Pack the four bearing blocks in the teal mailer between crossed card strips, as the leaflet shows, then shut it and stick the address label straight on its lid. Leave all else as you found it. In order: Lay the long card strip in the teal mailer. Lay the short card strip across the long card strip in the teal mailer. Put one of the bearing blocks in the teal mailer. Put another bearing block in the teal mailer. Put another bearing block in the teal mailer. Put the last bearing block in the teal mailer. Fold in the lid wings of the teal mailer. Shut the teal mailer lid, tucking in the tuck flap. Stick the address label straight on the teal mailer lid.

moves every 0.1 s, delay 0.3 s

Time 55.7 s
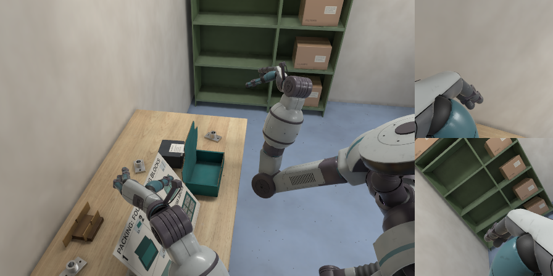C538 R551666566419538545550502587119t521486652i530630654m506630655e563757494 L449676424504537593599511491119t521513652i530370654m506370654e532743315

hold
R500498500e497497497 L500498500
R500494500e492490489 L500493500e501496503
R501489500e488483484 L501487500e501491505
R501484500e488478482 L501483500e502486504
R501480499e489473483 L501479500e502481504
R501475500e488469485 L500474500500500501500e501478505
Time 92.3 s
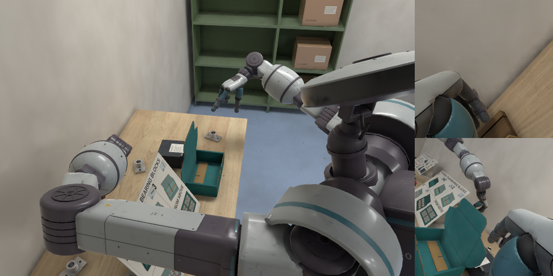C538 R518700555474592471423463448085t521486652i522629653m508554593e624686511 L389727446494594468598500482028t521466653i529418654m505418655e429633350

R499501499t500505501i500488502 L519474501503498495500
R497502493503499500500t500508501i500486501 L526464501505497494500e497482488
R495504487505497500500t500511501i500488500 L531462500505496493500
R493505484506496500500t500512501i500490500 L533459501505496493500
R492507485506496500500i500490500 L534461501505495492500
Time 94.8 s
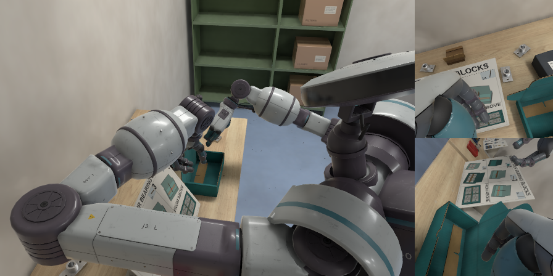C538 R502719520465593514450494413022t522528653i523587655m508554593e630698503 L489683447544587524589455500028t521466653i529417654m505418655e427623338

R492512486506495503500 L518513498
R490512489506495504500
R490513491507495504500
R491515491507496504500
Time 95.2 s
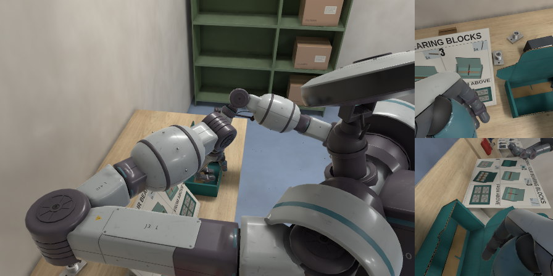C538 R498724512459589521458502409021t522529653i523587655m509554593e631701500 L506692446548582532586450500028t521466653i529417654m505418655e427633344

R491515494505496503500
R491515498504497502500
R492515500504498502500
R493515500503498502500
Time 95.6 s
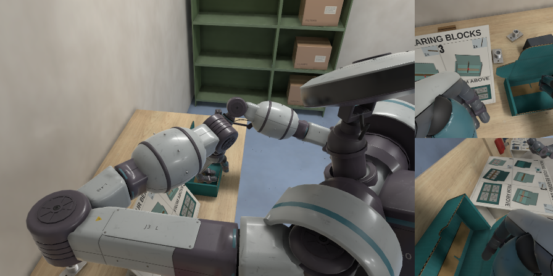C538 R493730509452584526464508407021t522529653i523587655m509554593e630705497 L506692446548582532586449500028t521466653i529417654m505418655e427633344

R495508500
R498502500501499501500
hold
R501500500
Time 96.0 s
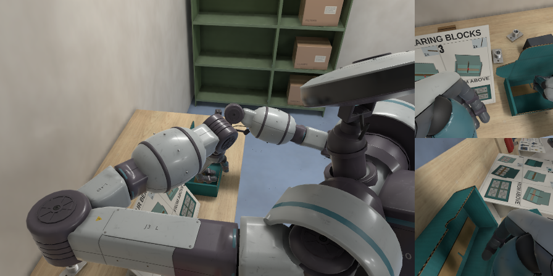C538 R490735509450582528466511407021t522529653i523587655m509554593e629707496 L506692446548582532586449500028t521466653i529417654m505418655e427633344

hold
hold
hold
R501500500
hold
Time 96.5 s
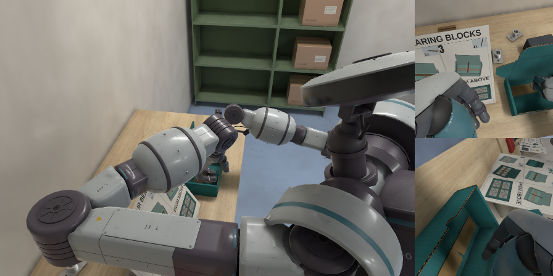C538 R490735509449581528467511406021t522529653i523587655m509554593e629707495 L506692446548582532586449500028t521466653i529417654m505418655e427633344

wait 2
R495511501
R490521502500501499500
R490524502
R492521502
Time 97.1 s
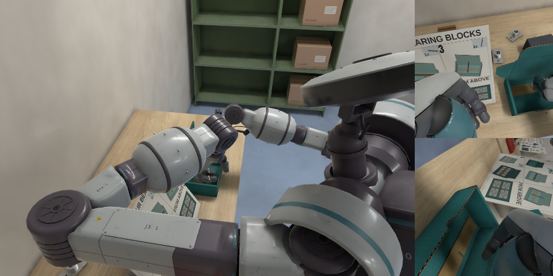C538 R491735509449581528467511406021t522529653i523587655m509554593e629707495 L506692446548582532586449500028t521466653i529417654m505418655e427633344

R495519501
R498515500
R500512500
R500509500
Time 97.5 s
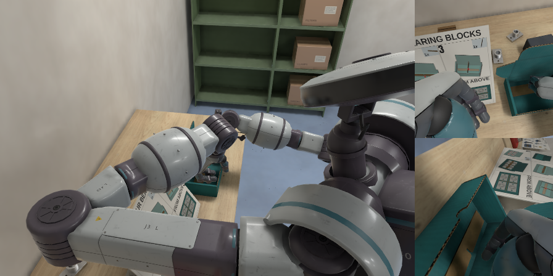C538 R487745509450582528466511407021t522529653i523587655m509554593e625710493 L506692446548582532586449500028t521466653i529417654m505418655e427633344

R499505500
hold
R500502500
hold
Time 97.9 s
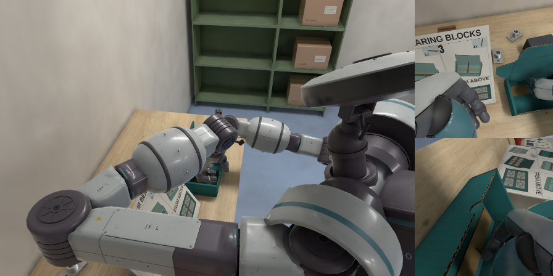C538 R486750510450582529466512407021t522529653i523587655m509554593e625712492 L506692446548582532586449500028t521466653i529417654m505418655e427633344

R500502500500500500500
R500501500
R501500500
R504500499
R507500498
R509500498
R511500499i500501501
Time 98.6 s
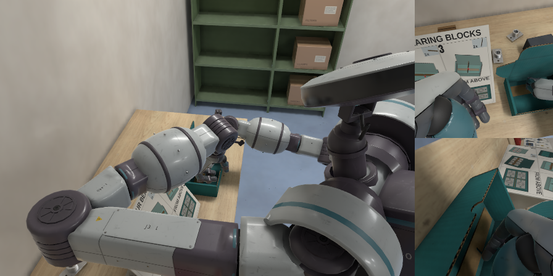C538 R486750509449582528466511407021t522529653i522587655m509554593e626712492 L506692446548582532586449500028t521466653i529417654m505418655e427633344

R511500499
R510500498
R508501498
R507501499
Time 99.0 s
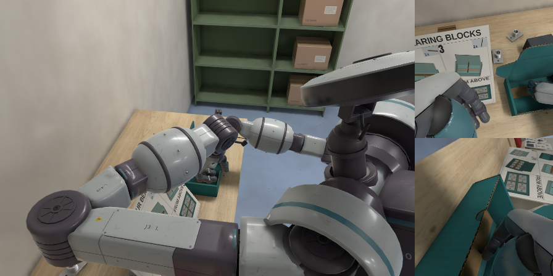C538 R490750509450581529466511407022t522529653i522588655m509554593e631711492 L506692446548582532586449500028t521466653i529417654m505418655e427633344

R504501499i500499499
hold
Ri500499499
Ri500499500
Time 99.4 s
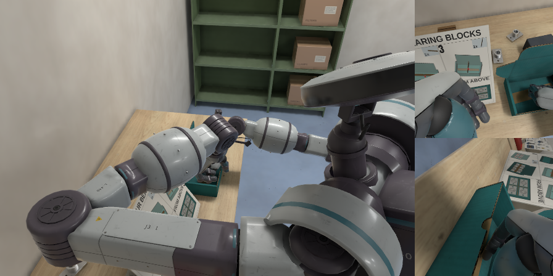C538 R494750508449581528466511407022t522529653i522588655m509554593e633710491 L506692446548582532586449500028t521466653i529417654m505418655e427633344

R500499500500501500500
R500495500497505499500
R499491500495510498500
R499492500494513498500
R499495499493515498500
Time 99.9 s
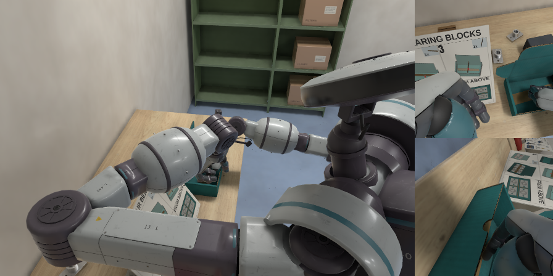C538 R494750508450582529465511407021t522529653i522587655m509554593e634710491 L506692446548582532586449500028t521466653i529417654m505418655e427633344

R500497498492515498500
R500499498492515497500
R501500499492515497500
R500499499492515498500
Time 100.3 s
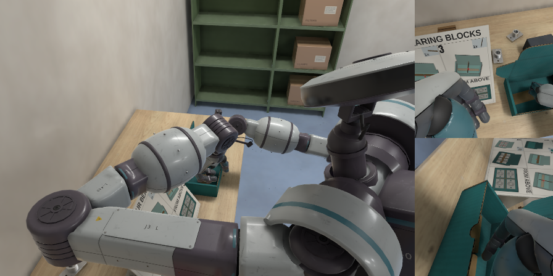C538 R494747508458586530449505414021t522529653i522587655m509554593e634711490 L506692446548582532586449500028t521466653i529417654m505418655e427633344

R500499498493516498500
R500500498493516497500
R500499499492515497500
R500500499492515498500
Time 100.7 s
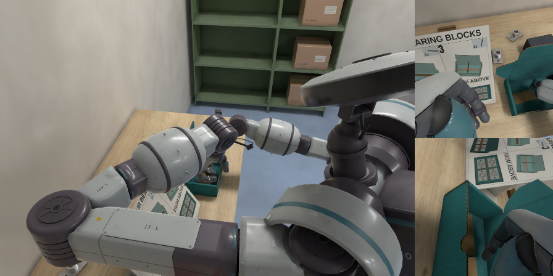C538 R495747507470592527428497430021t522529653i522587655m509554593e634714487 L506692446548582532586449500028t521466653i529417654m505418655e427633344

R500501499493515498500
R500501499493515497500e496510490
R500500500493515497500
R500500500492515497500
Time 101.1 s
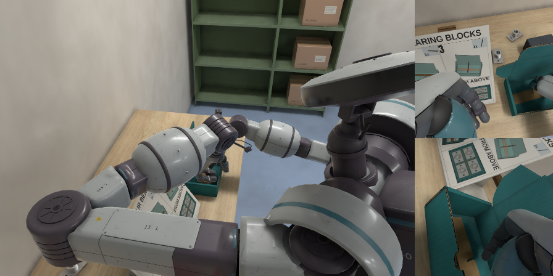C538 R495747506480596522414493450021t522529653i522587655m509554593e633717485 L506692446548582532586449500028t521466653i529417654m505418655e427633344

R500500499492516497500
R500501500493516497500
R500501500493515498500
R501501500493515498500
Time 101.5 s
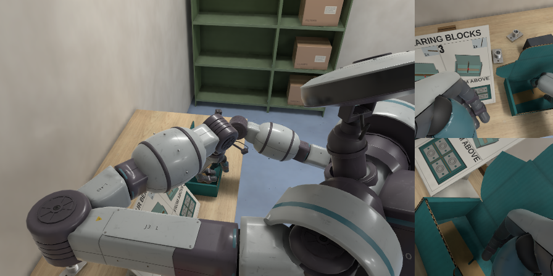C538 R495747506488598515405493469021t522529653i522587655m509554593e631720482 L506692446548582532586449500028t521466653i529417654m505418655e427633344

R501501499493515497500
R500501500493514497500
R500500501496509498500
hold
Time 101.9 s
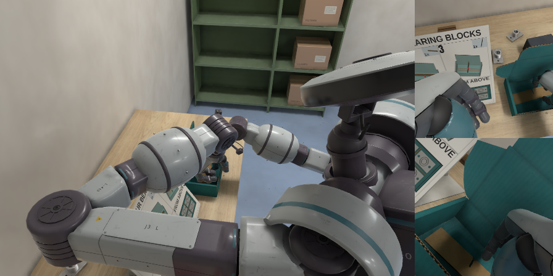C538 R496748506494600506400495494021t522529653i522587655m509554593e629723478 L506692446548582532586449500028t521466653i529417654m505418655e427633344

hold
R500500499
R499502499500501500500
R498504499
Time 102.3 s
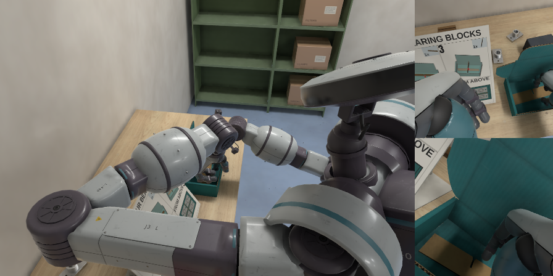C538 R496748505498600500400498508021t522529653i522587655m509554593e627725476 L506692446548582532586449500028t521466653i529417654m505418655e427633344

R498505499500501501500
R498504500
R499503500
R500502500
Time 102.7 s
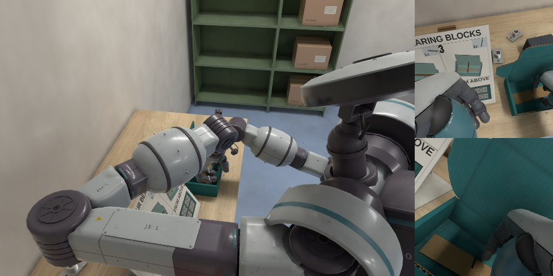C538 R496749505498600500400498509021t522529653i522587655m509554593e627726475 L506692446548582532586449500028t521466653i529417654m505418655e427633344

R500503500
R500503500500501500500
hold
R500500500500500500500
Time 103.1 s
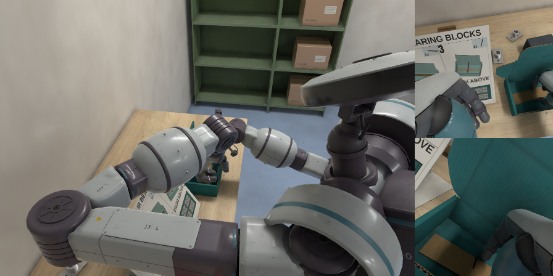C538 R495751505497600500400497509021t522529653i522587655m509554593e627726474 L506692446548582532586449500028t521466653i529417654m505418655e427633344

hold
hold
hold
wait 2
Rt500503500i501496500
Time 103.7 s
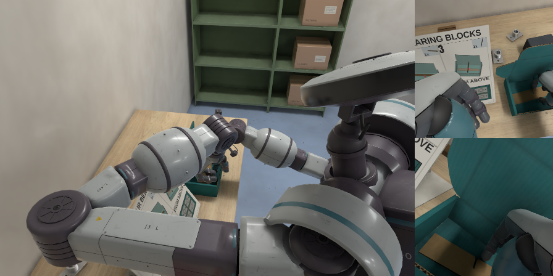C538 R495751505497600500401497510021t522529653i522587655m509554593e627726474 L506692446548582532586449500028t521466653i529417654m505418655e427633344

Rt500504500i501495500
Rt500504500i501495500
Rt500504500i500495500
Rt500504500i500495500
Ri500495500
Rt500504500i501495500
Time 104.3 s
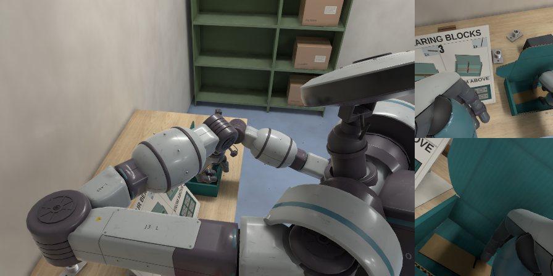C538 R495751505497600500401497510016t522532653i523583655m509554593e627726474 L506692446548582532586449500028t521466653i529417654m505418655e427633344

Rt500504500i500499500
R500501500i500501500
R500502500t500504500
R500502500t500504500
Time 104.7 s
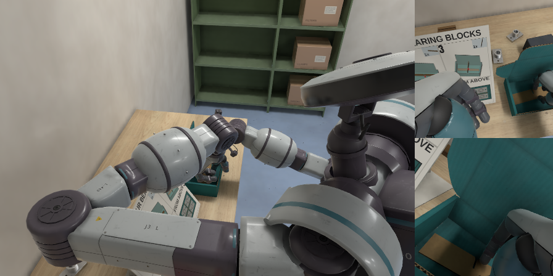C538 R495750505497600500401497510009t522536653i523578655m509554593e627726474 L506692446548582532586449500028t521466653i529417654m505418655e427633344

Rt500504500
Rt500502499i501496499
Rt500505498i501493498m500500496
hold
Rm500500496
R500502500m500500496
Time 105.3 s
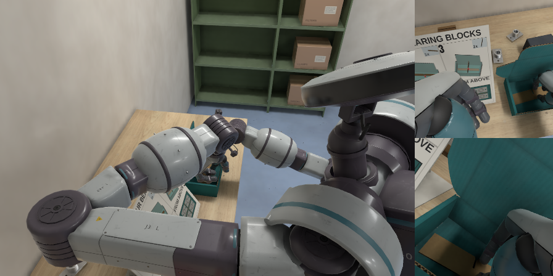C538 R495751505497600500401497510006t522539653i524578655m509554592e627726474 L506692446548582532586449500028t521466653i529417654m505418655e427633344

Rm500500496
Rm500500496
Rm500500496
hold
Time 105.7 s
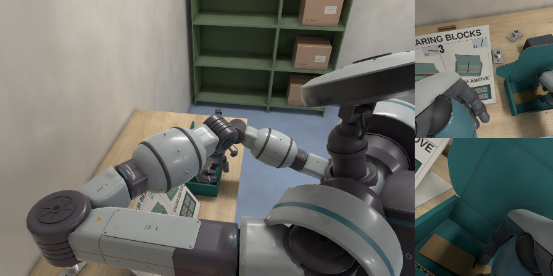C538 R495751505497600500401497510007t522539653i524578655m509554587e627726474 L506692446548582532586449500028t521466653i529417654m505418655e427633344

Rm500501497
hold
hold
R501498500 L499493507
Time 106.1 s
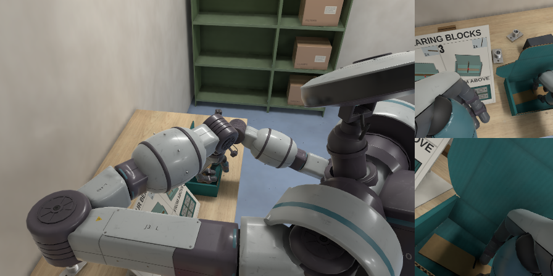C538 R495751505497600500401497510007t522539653i524578655m509555582e627726474 L506692446548582532586449500028t521466653i529417654m505418655e427633344

R501494500 L498487514
R502490500 L497487521
R502487500t500501500 L496492525
R503483499t499496502i499504502m500499512 L495495529500501500500
R502487499t499499502i499501502 L496498519
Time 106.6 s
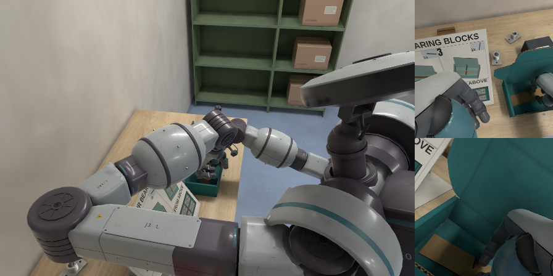C538 R495749505497600500401497510001t522543652i524573653m509555581e627726475 L505689449548582533586449500028t521466653i529417654m505418655e428632346

Rt500502501i500499501 L498500506
Rt500506500i500495500
Rt500506500i501494500 L500500499500500500500
Rt500505500i501495500
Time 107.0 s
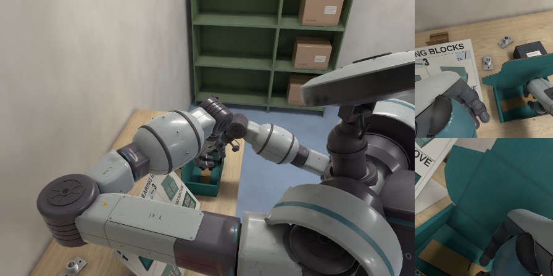C538 R497743505497600500401497510002t521542654i524575655m509554592e627725477 L504687459548582531586449500028t521466653i529417654m505418655e429631353

Rt500498500i500501500
R500502501497500500500t500493500i499506500
R499504502494499499500t500489500i499510500
R498505502493499499500t500488500i499511500
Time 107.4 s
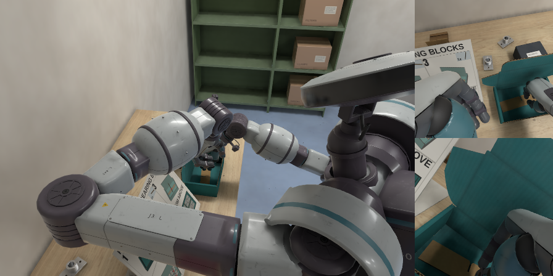C538 R496743504497600500401497510000t521548654i525569655m509554593e627725476 L503687459548582531586449500028t521466653i529417654m505418655e429631353

R498505502493499499500t500489500i499510500
R498505502492499498500
R498505502492499498500
R499506502493499499500
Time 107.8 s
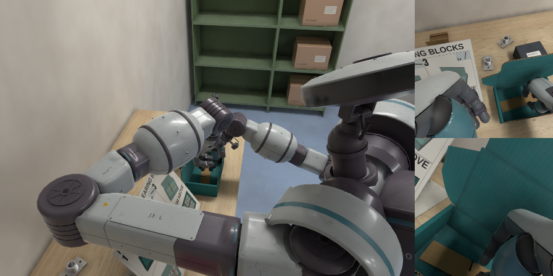C538 R496745505499600492400499509010t521537653i524579655m509554593e625724477 L503687459548582531586449500028t521466653i529417654m505418655e429631353

R499505502493499499500
R498504502492499499500
R498505502493499499500
R499504501495500499500
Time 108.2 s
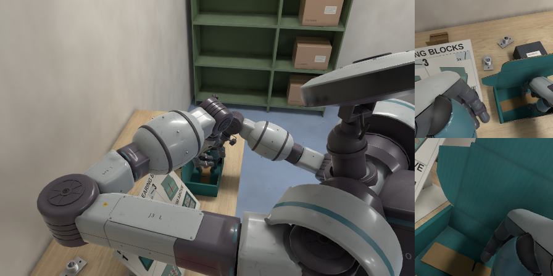C538 R495747505501598481400503507017t521532653i523584655m509554593e622724479 L503687459548582531586449500028t521466653i529417654m505418655e429631353

hold
R500500500500500500500
hold
hold
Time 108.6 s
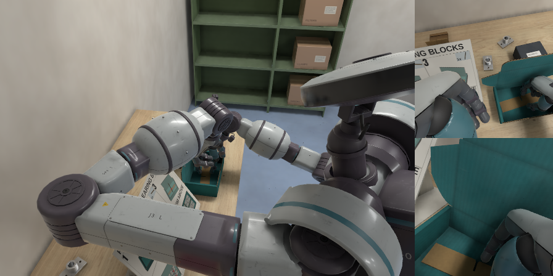C538 R495749505503596472400505506017t521532653i523584655m509554593e620724479 L503687459548582531586449500028t521466653i529417654m505418655e429631353

R500501500
R500502501
R500503501
R500503500
R500503500
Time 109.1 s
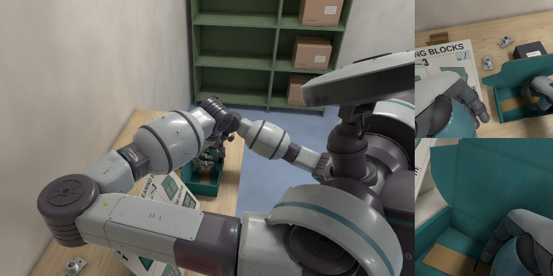C538 R495749505503596472400505506017t521532653i523584655m509554593e620724479 L503687459548582531586449500028t521466653i529417654m505418655e429631353

R500503500
hold
hold
Rt500503500i500497500
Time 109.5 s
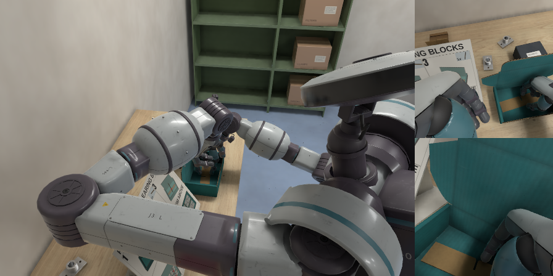C538 R495750505503596472400505506017t521532653i523584655m509554593e620724479 L503687459548582531586449500028t521466653i529417654m505418655e429631353

R500500500501500501500t500507500i500494500
R500500500501500503500i500493500
R501500500t500506500i501493500
Rt500505500i501493500
Rt500500499i500498500
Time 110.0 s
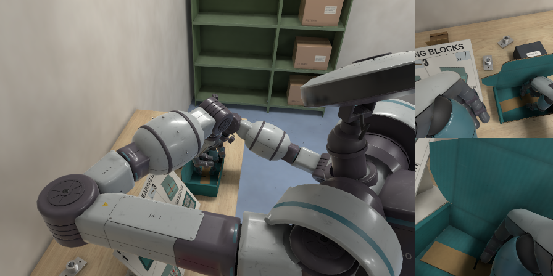C538 R495750505502596473400503506011t521536654i523580655m509554593e621724478 L503687459548582531586449500028t521466653i529417654m505418655e429631353

Rt501504498i501495498m500500499
R500501500t500506498i501493497m500499496
hold
Rm500500496
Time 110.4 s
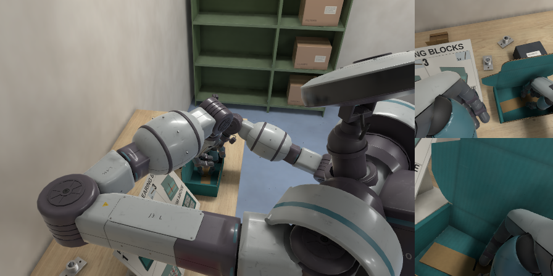C538 R495750505500596473400502506007t521538654i524576656m509554593e621725478 L504687459548582531586449500028t521466653i529417654m505418655e429631353

Rm500500496
Rm500500496 L500499501
R500498500m500500496 L499495508
R500496500 L497491516
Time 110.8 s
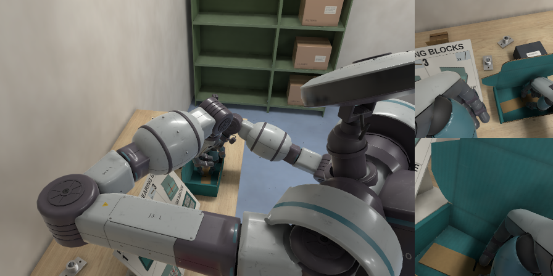C538 R495751505500596473400502506007t521537653i524576655m509554588e621725478 L503687459548582531586449500028t521466653i529417654m505418655e429631353

R500493501m500500496 L495494523
R500492501 L494501528
R500489500 L497509530
R501487500m500501499 L499515530e508506522
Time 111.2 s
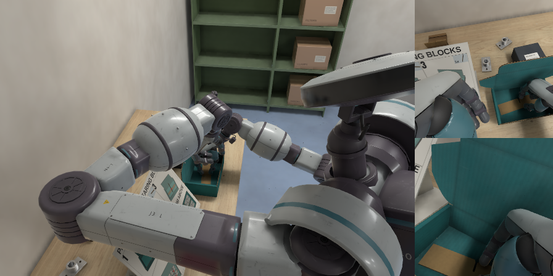C538 R495749505500596473400502506008t521537653i524576655m509554584e621724478 L503684463548582531586449499028t521466653i529417654m505418655e430630357

R502484500 L503519527501500501500
R504481499 L506521523
R507478499500499503500 L508521518
R510476499500499508500 L509519513501499500500
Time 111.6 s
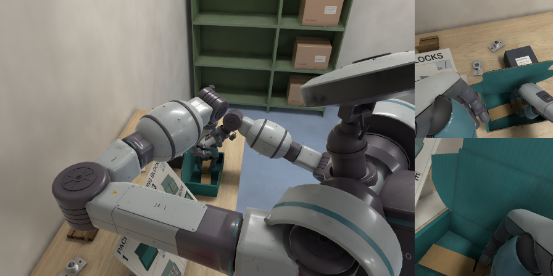C538 R495744505500596473400502506008t521537653i524576655m509555581e621723480 L501689476548582531586449500028t521466653i529417654m505418655e434632367

R512478498500500513500 L506512507
R513481497501499517500 L503504502
R515484498501499519500
R517486498501499519500e525514470
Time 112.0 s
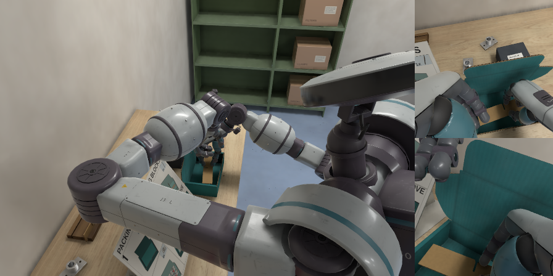C538 R498736505495596473400496505008t521537653i524576655m509555581e624722481 L504697483548582531586449499028t521466653i529417654m505418655e436637372

R518488498500499519500
R517489497500499519500
R517489498501500519500
R518489498501500519500
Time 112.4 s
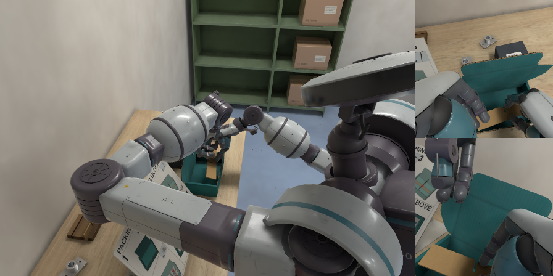C538 R504727504467591475406467503008t521537653i524576655m509555581e638728467 L505697484548582532586450499028t521466653i529417654m505418655e437637373

R518490498500499519500
R517490498500499519500
R516490498500499519500
R516490497500499519500
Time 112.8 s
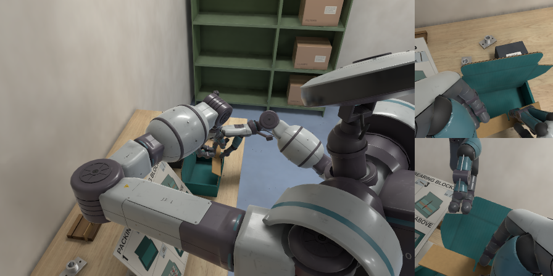C538 R510721503443578475419441502008t521537653i524576655m509555581e644734453 L505698484548582532586450499028t521466653i529417654m505418655e437638373

R513488498500499517500
R508485499500499515500
R503489500500499509500
hold
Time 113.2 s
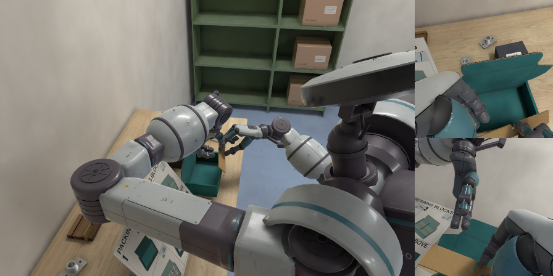C538 R517715502423559474439421501008t521537653i524576655m509555581e642740439 L505698484548582532586450499028t521466653i529417654m505418655e437638373

R500500500500500501500
hold
hold
L503507505500498500500t500499500i500501500m500502500
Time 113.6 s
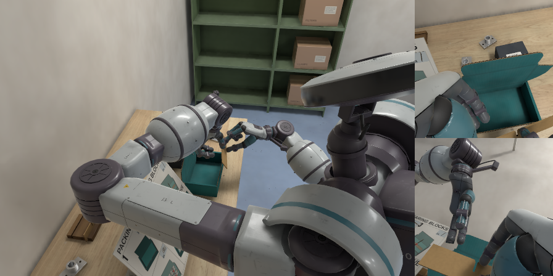C538 R518711502418550474448415500008t521537653i524576655m509555581e639741436 L505697484548582532586450499028t521466653i529417654m505418655e437637373

L506515509500496499500t500496500i500504500m500505500e506507511
L508519511499496498500m500505500e507509513
L509518511499496499500t500496500i500504500m500505500
L509516508t500497500i500504500m500505500
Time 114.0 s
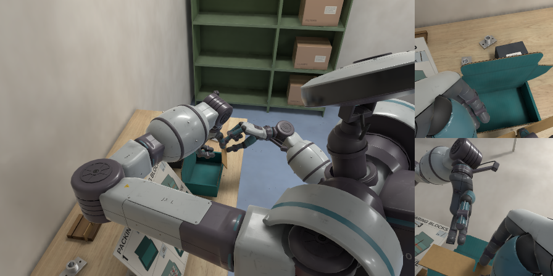C538 R518711502417550474448414500008t521537653i524576655m509555581e639742436 L505700485547582533586449501027t521466653i529418654m505418655e438639375

L509513506t500497500i500504500m500505500
L506510504t500497500i500505500m500505500
L503507502t500497500i500505500m500506500
Lt500497500i500505500m500506500
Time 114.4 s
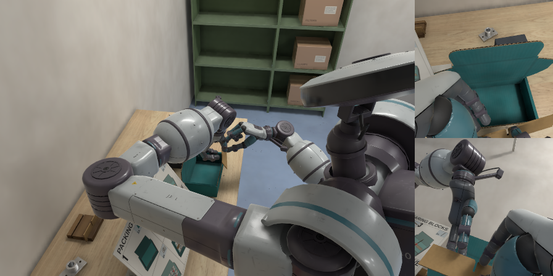C538 R518711502417550474448414501008t521537653i524576655m509555581e639742436 L509706489547581534585448506018t521462653i529422654m506424655e441642380

L501501500t500497500i500505500m500506500
Lt500496500i500505500
Lt500496500i500505500
Lt500501500i500501500
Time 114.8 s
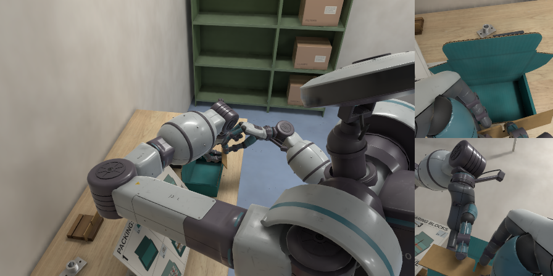C538 R518711502417550474448414501008t521537653i524576655m509555581e639742436 L510709491547581534585448506008t522458653i529428655m505431655e442645381

Lt500495498i500503498m501504498
Lt501488496i500506497m501506497
Lt502483495i500509496m501507497
Lm500506497
